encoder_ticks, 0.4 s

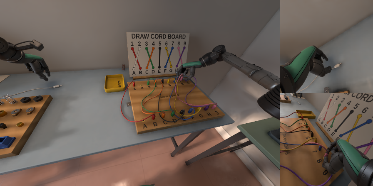R joints 101 53 -83 44 129 -79 -48, 638 -382 838, -21 30 -93, 76 65 4, 2, tips 17 34 106, 18 57 109, 7 45 63, -10 43 56, -22 42 51. L joints 103 56 -79 78 67 -65 33, 699 356 875, 1 -1 -100, -99 -15 -1, 12, tips 15 -28 124, 15 -66 125, 6 -43 74, -10 -40 66, -21 -39 60. Torso joints 129. Base. Camera 214 -18 1165, 71 -18 -69, -19 -98 6
3198,2651,1103,2548,3513,1151,1502,2,17,34,106,18,57,109,7,45,63,-10,43,56,-22,42,51,3224,2687,1148,2934,2814,1309,2425,12,15,-28,124,15,-66,125,6,-43,74,-10,-40,66,-21,-39,60,129,0,0,2048

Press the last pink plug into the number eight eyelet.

3193,2651,1104,2548,3514,1153,1499,0,20,51,97,22,40,97,7,45,63,-10,43,56,-21,41,52,3224,2686,1148,2933,2814,1308,2425,12,14,-27,124,15,-65,125,7,-43,75,-10,-40,66,-22,-40,59,129,0,0,2048
